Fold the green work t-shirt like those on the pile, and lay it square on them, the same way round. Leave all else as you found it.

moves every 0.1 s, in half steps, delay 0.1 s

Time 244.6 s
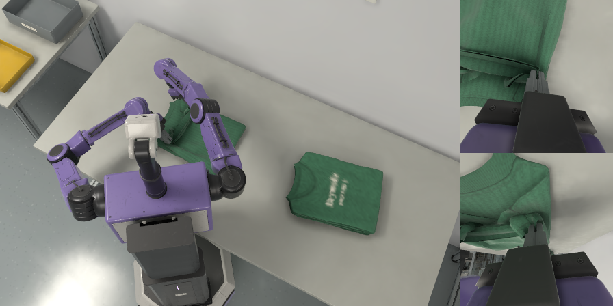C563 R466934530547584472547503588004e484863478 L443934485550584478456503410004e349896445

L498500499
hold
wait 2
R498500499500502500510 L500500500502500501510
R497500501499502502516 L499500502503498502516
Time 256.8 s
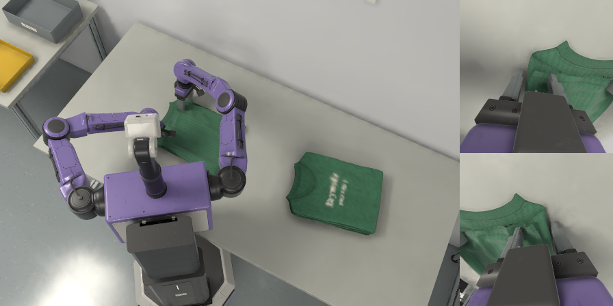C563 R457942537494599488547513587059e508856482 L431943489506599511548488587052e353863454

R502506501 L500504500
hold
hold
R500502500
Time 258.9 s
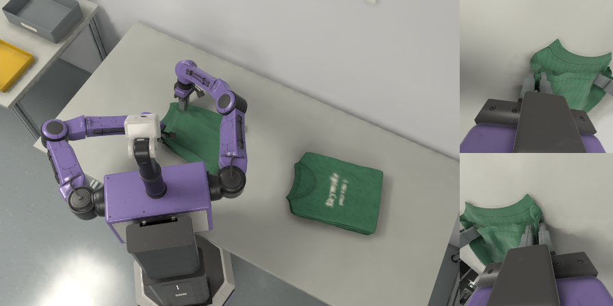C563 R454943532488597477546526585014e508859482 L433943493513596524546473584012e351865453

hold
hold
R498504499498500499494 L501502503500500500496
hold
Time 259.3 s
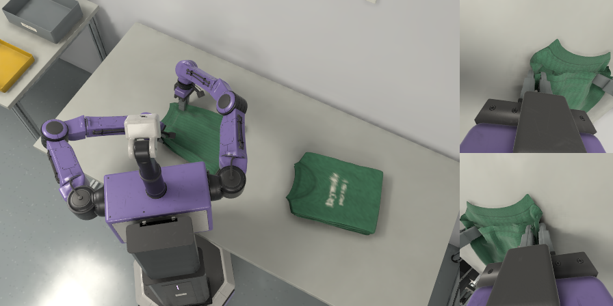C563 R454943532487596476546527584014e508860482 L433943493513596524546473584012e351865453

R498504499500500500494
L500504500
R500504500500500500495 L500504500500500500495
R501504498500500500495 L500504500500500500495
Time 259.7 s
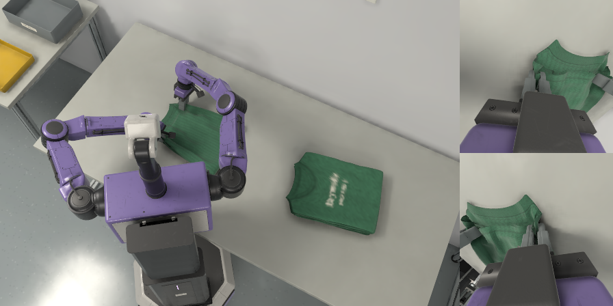C563 R454943532487596476546527584011e508860482 L433943493513596524546473584007e351865453

R500504500498500499495
R500504500500500500495
R500504500500500500495
hold
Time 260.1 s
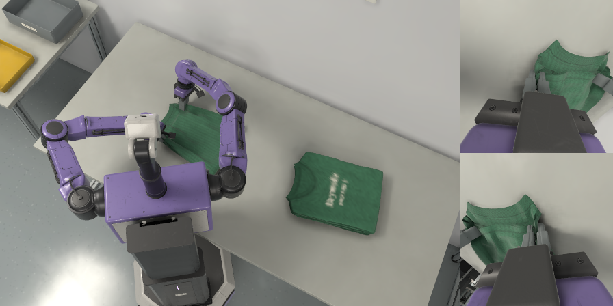C563 R454943532487596476546527584009e508860482 L433943493513596525546472584007e351865453

hold
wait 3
R501496498499500502500 L500494500502500501500
R502486497500500504500 L502484501502500504500e500494500
R502474497502500508500 L502472501506500506500
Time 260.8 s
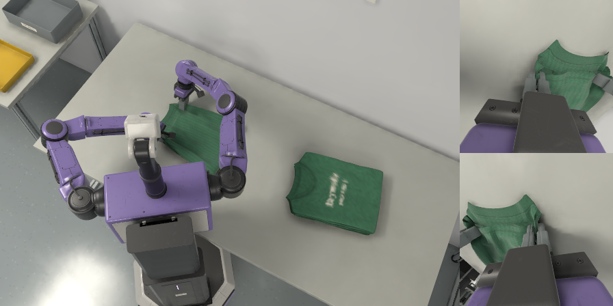C563 R454942532486596476546527584009e508860482 L433943493513596525547472584007e351865453

R502464497503500511500 L504462500506500509500
R504454498504500512500 L504454498508500510500
R504448498505498515500 L505450496509500513500
R504446498505498515500 L504446498509500513500e518460504
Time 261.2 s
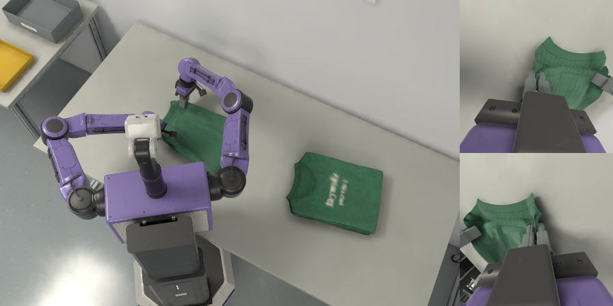C563 R455937532481596478545528585009e513856481 L434936493508596528548471583007e352861454

R504444498505500515500e547478489 L504446498510500514500e519460503
R504448498503500514500e542482489 L504448498509500513500
R504454498503500514500 L504454498510500511500
R504460498503500511500 L503460499506500509500e524444496
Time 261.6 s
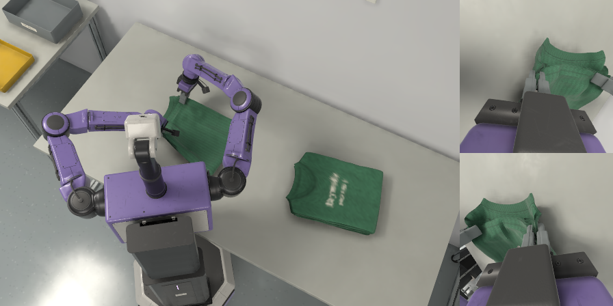C563 R455928531473594481542529586009e521852480 L434928493501594534550470581007e355854454

R501468498504500509500 L503470499506500506500e523440493
L500480500e519452493
hold
R500498500
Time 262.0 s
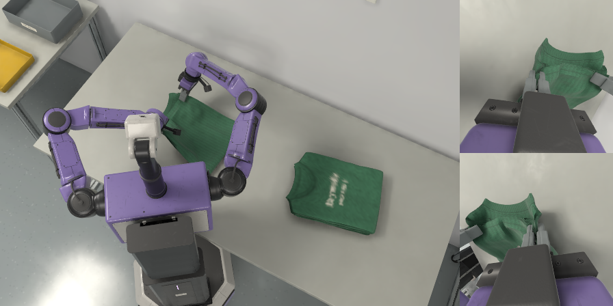C563 R456923531468593483540530587009e525849478 L435922492498593537551470580007e359845453

hold
L500500500
hold
hold
hold
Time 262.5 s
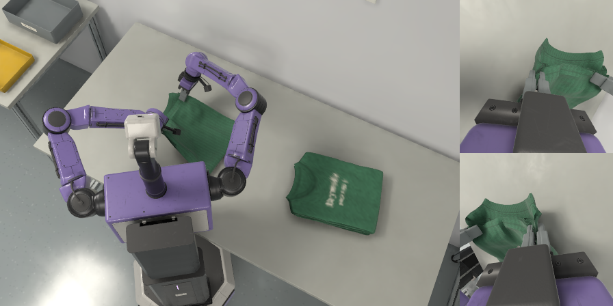C563 R456923531468593483540530587009e525849478 L435922492498593536551470581007e359844453

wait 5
R500496500 L500498500
R500488500e500488500 L500488500e502486501
R500470500e500472500 L500470500e502470501
R500452500e500454500 L500452500e500452500
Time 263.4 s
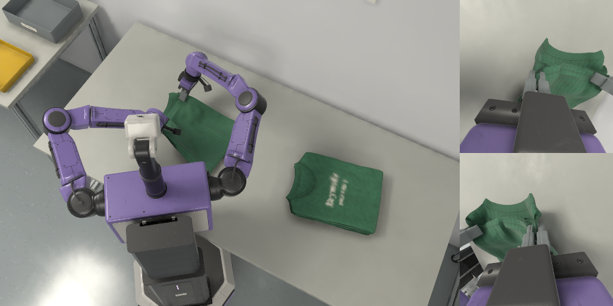C563 R456922531468593483540530587009e525849478 L435922493498593536551470581007e359844453

R501438498e498442499 L499438497e501442498
R501432498e499440497 L499432497e499438497
R499436497e498442499 L498436499e499440497
R498444499e500448500 L500444500e500446500
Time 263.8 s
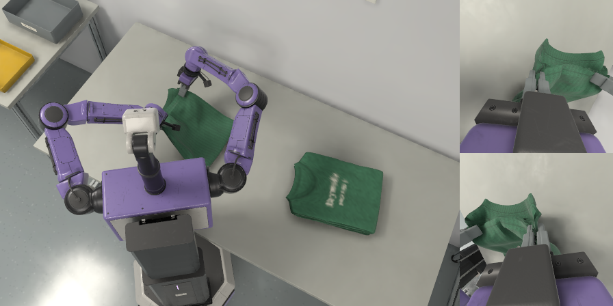C563 R456913531468593483540530587009e525840478 L435913492498593537551470580007e359835453

R500450500e499450502 L500450500e502448501
R500460500e498454503 L500460500e502454504
R500474500e499468502 L500476500e502470504
Le501486503
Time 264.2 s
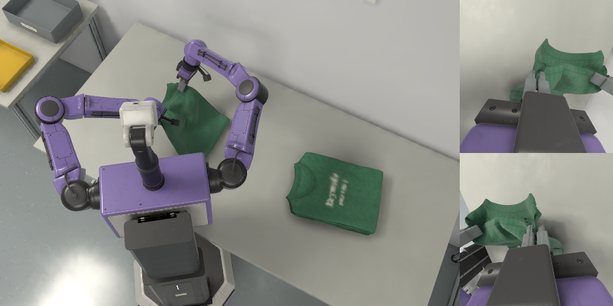C563 R456904531468593483540530587009e525831478 L435904493498593537551470581007e359826453

hold
hold
hold
hold
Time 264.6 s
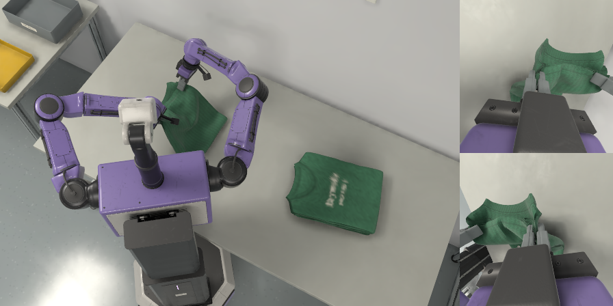C563 R456903531468593483540530587009e525829478 L435903493498593536551470581007e359824453

hold
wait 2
R500488500496498502500 L500486500503502499500
R502476501493498503500 L500472500506504499500
R502464501491498506500 L498462499508504498500
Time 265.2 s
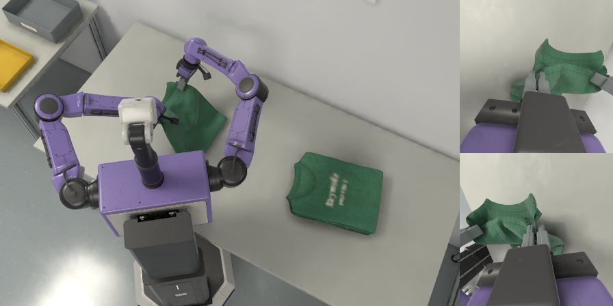C563 R456902531468593482540531586009e525829478 L435902493498593537551469580007e359824453

R501458498491498506500 L497458501509504496500e481486486
R501454498490500508500 L496456500512506496500e477488483
R501452498489500507500 L496454502512506496500e476488482
R500450500487500509500 L494450501512508496500e475486480
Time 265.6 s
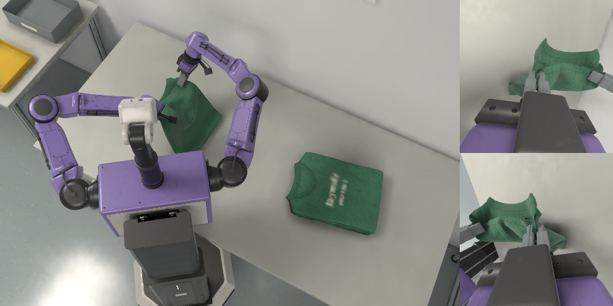C563 R456895531464590477538537585009e525828478 L434895493501591543553463577007e356821451

R498448499487500509500 L496448502513508494500e473486479
R499446497488502511500 L493444503515508495500e470486476
R499444497488502511500 L493444503516510493500
R501444498487502513500 L493444503518510495500
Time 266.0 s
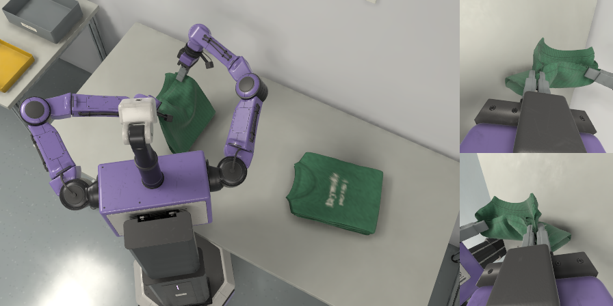C563 R456886531459587471536544582009e525828478 L433886493506587549555456571007e352819447

R503444499485502512500 L493446503518512495500
R501448498484502514500 L492448505519512493500
R502450497484502514500 L490450505519514493500e460508473
R500452496485502517500 L488452504521514492500
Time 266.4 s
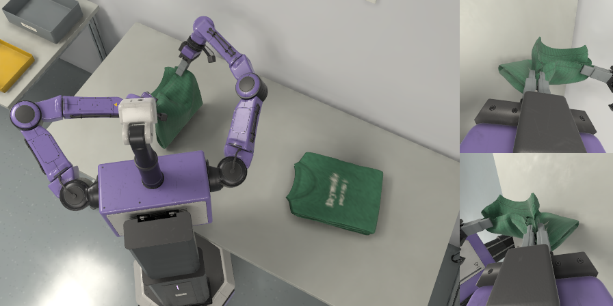C563 R456877531453581465534553578009e525827477 L432877494512581557558447562007e346817442

R499454494486504519500 L486454503521516492500
R498454492484504521500 L485454502523518493500
R497456489485506524500 L482454503526520493500
R496456488485506524500 L480456502526522493500
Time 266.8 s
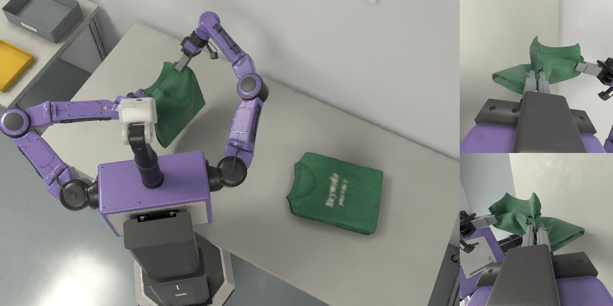C563 R456869530444572460530563572009e526827477 L430869495521572566561438549007e339819437

R495458485487506525500 L477460500527524491500
R493460484489506526500 L474460500529526492500
R493462481487508528500 L472462499529528492500
R494464480489508529500 L472462499528528494500
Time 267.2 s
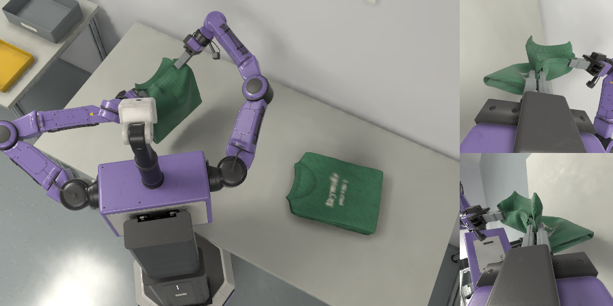C563 R455862528432561458523571566009e530828476 L426862495534560572563428530007e329824429

R494466480492508528500 L474466500528530494500
R496468481495508527500 L476470501528530494500
R496470481496510528500 L476472504528532494500
R496472481499510528500e553522476 L475474506528532494500
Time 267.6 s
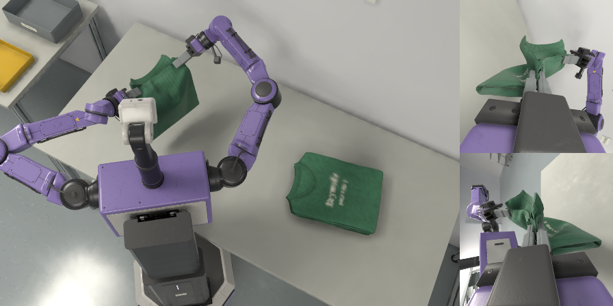C563 R454857524422547459514577562009e537829474 L421857495549547574564423507007e321832417

R497476479502512527500e553522476 L477476507527534495500
R499476478505512527500 L478478510527536495500
R499478478505514527500 L476478511527536495500
R499480478506514525500 L477478514527536495500e491526473
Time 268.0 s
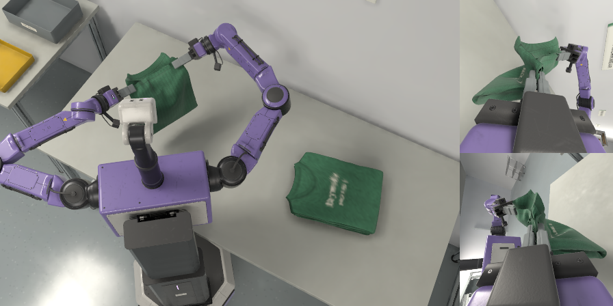C563 R454853521413535466506578563009e546832470 L418853496564535568561423483007e316837408

R499480478507514523500 L477478514525536494500e493530484
R499480478510514522500 L478480517525538497500e495536497
R499482478511516524500 L479480518527540495500e498544511
R498484477514516523500 L482480517528540496500
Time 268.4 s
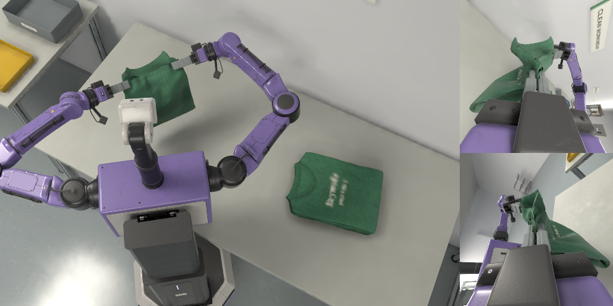C563 R453849518406524475502575566009e554835464 L413850499578525557553425460007e315842404

R496484476517514522500 L486480515529540495500
R496484476521512520500 L488482511529538495500
R495486478522512518500 L486484510529536495500
R497488479521510516500 L487486509529534495500
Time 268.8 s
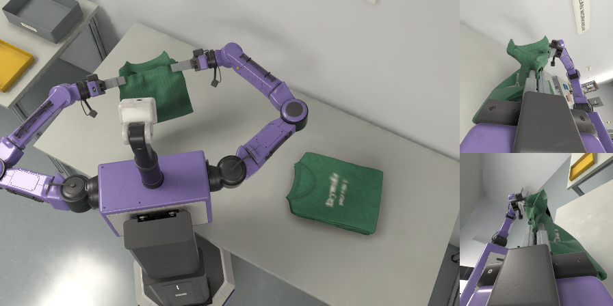C563 R453847514402514485499568573009e561838459 L411847501590515542540432438006e316849408

R496488481521508516500 L489488507528530496500
R496492483522504514500 L492492505527524495500
R495494485523500512500 L494494501525520497500
R496496488524498510500 L496496500524514499500
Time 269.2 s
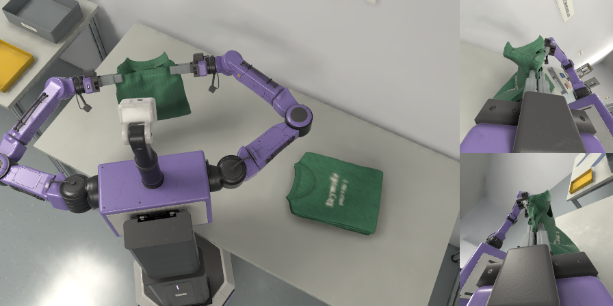C563 R452845511401507491497558581009e564840455 L409845502596507528527443423006e318853413

R495498490524496510500 L498496496526512500500
R496500491525494509500 L497498493526508500500
R498498492525494509500 L498500492526506500500
R500498493526494507500 L498500492525506502500
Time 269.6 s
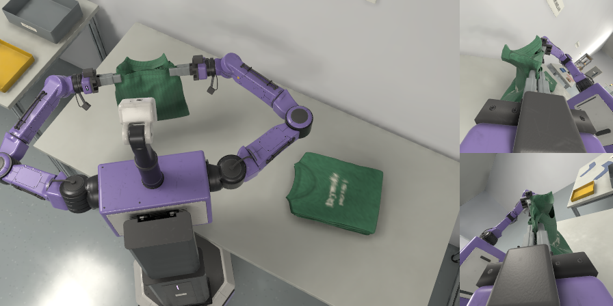C563 R451845509401503490492546589009e565842455 L408845502597504522521455413006e318855415

R498498492525494506500 L501500491525506502500
R501500491525494506500 L501500491525506502500
R501500491525494506500 L504498490525506502500
R501500491525496506500 L503500492524504503500
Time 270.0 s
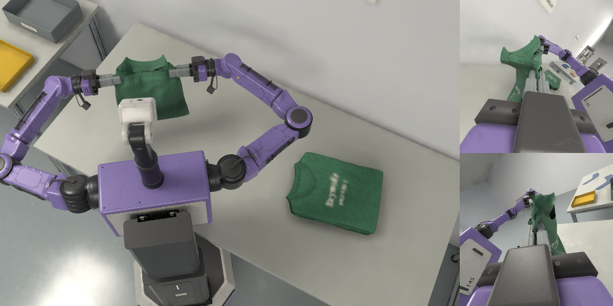C563 R451845508401501487488532594008e565843455 L408845501598501519519468407006e319856415

R501498491523496505500 L503500492524504503500
R501498491523496505500 L503500492522504502500
R503498492521498504500 L503498492522504502500
R503500492521498504500 L503498492519502503500
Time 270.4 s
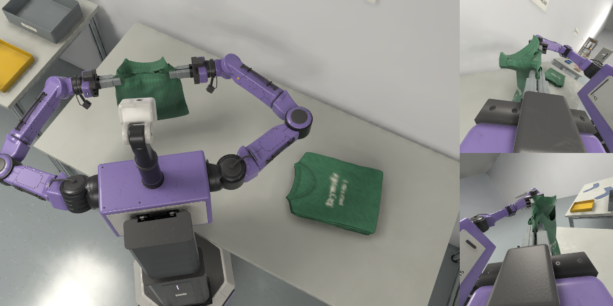C563 R451845506401500485485519597008e565844455 L409845499598501517517482403006e319857415

R503500492518498504500 L503500492519502503500
R503500492518498504500 L503500492518502502500
R501498494517498503500 L503500492518502502500
R501500494515498502500 L503498495515502502500
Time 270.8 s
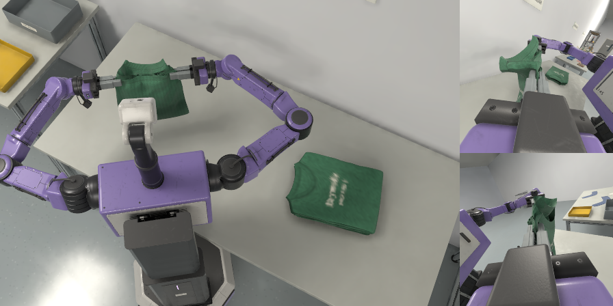C563 R452845505401499484484508598008e565844455 L409845498599500516516492402006e319858415

R503500495513498501500 L503498495512500503500e501510498
R502500497511500502500 L502500497511500502500
hold
hold
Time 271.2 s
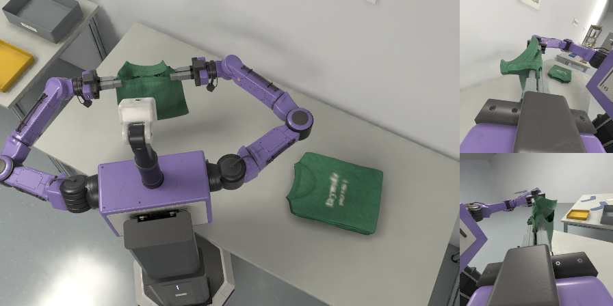C563 R452845505401500483483501599008e565845454 L409845497599500516516500401006e319859414

hold
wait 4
R501498498506498501500 L498498499504502500500
R501498498511498502500 L498498499511502502500
R501500498517498503500 L498498499517502503500
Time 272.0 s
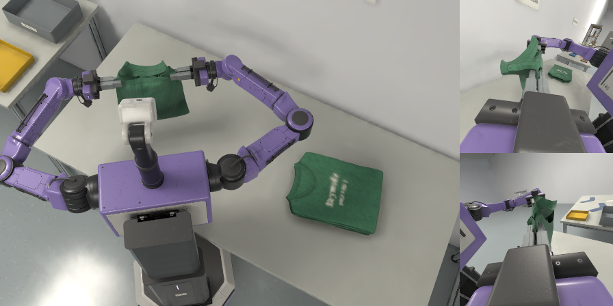C563 R452845505401500483483499599008e565845454 L409845497599500516516501401006e319859414

R502500501521498504500 L498500499521502504500
R503500499524496503500 L498500499524504503500
R503498499528496504500 L498500499526504504500
R503500499530496505500 L498500499530506505500
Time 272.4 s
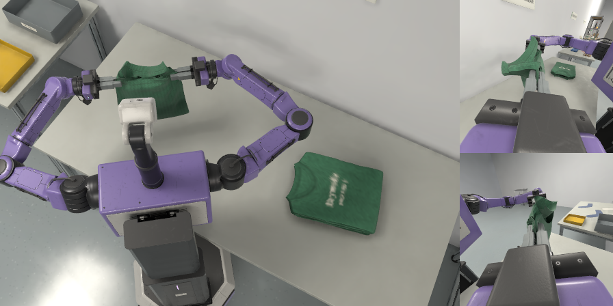C563 R452845505402500481482487597008e565845454 L409845497599501514514514402006e319860415

R502500501533494504500 L498500499532506506500
R503500499536494503500 L498500499535506508500
R503498499538494503500 L498498499537506509500
R503498499540494504500 L498498499540506508500
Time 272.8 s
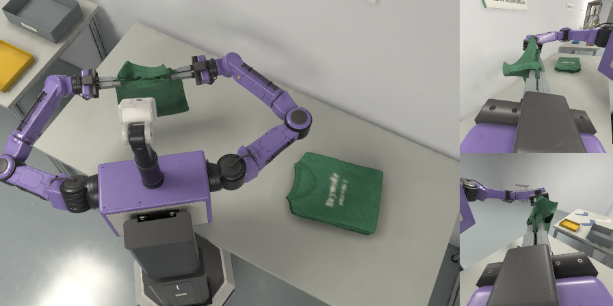C563 R453845505402501478479469593008e564845455 L409845497599502511510532406006e320861416

R503498499542492505500 L498498499541508509500
R501500498545492504500 L498500499543508510500e503490511
R500500500546492503500 L498500499545508512500
R500500500547494501500 L497500501544506513500
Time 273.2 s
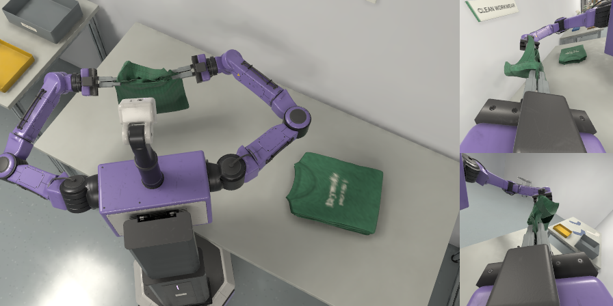C563 R453845505403505475477447581008e563846456 L408845497600506508503554416006e321861418

R500498500548494502500 L498500499545506514500
R501498498549492500500 L498498499545508514500
R501500498549492500500 L501498498545508514500
R500500500548494499500e498502503 L500500500546508517500
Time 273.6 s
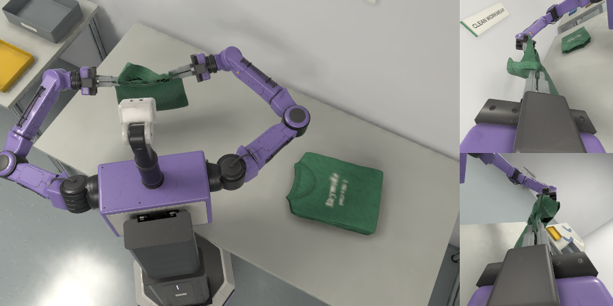C563 R453845505404511473474426562008e563845457 L408845497599512506495574433006e321860419

R500500500548494499500 L500500500546506517500e500486504
R501498498549494498500 L500500500546506517500
R501498498547494496500 L499498497543506518500
R501498498547496496500 L499498497542504517500
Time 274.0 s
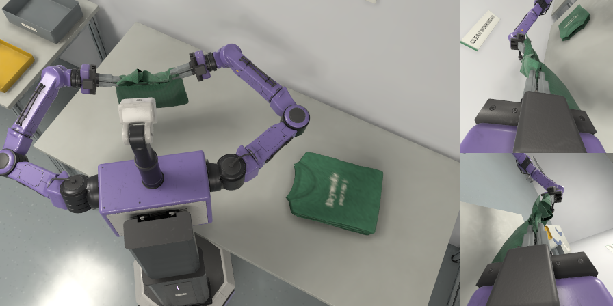C563 R453845505405519474472412539008e562845458 L408845497598520506485588455006e321858420

R500500500545496495500 L501498498540504518500
R500500500543498496500 L500500500539502517500
R500500500541498495500 L500498500539502517500
R501500498538498496500 L498500499535502515500
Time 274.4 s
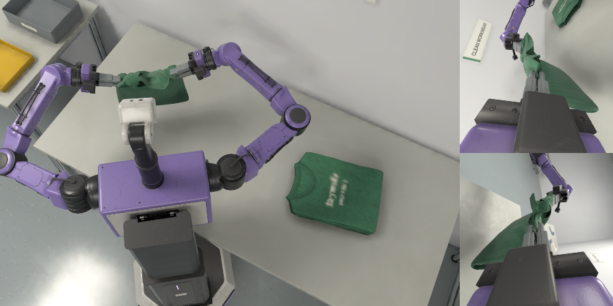C563 R453845505406527478469406514008e562844458 L408845497595528510475594477006e321857421

R501498498538500496500 L499500497533502516500
R501498498535500496500 L501500498531500515500e493482489
R500498500531500496500 L500498500528500515500
R500498500528500496500 L500498500525500513500
